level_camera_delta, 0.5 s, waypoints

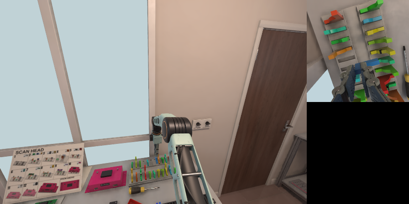R 23 608 661, 0 100 1, 18 1 -98, 13. Base. Camera 757, 0 28 96, 100 0 0

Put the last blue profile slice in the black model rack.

R524497314499500500495 B500500500
